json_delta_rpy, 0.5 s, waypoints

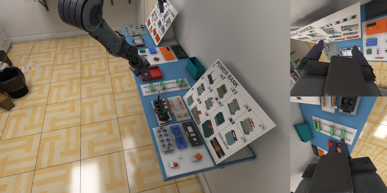R 82 -256 968, 46 11 -88, -82 -32 -47, 17. L 324 329 1114, 20 29 -93, -41 -84 -35, 94. Base. Camera -84 -1002 1622, 14 67 -73, 98 -20 0

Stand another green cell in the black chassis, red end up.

{"right": {"position": {"x": 49.5, "y": -68.1, "z": 53.8}, "rotation": {"roll": -40.3, "pitch": -6.2, "yaw": 5.6}, "grip": 0.00}, "left": {"position": {"x": 0.5, "y": 0.3, "z": -0.1}, "rotation": {"roll": 0.1, "pitch": 0.0, "yaw": 0.0}}}
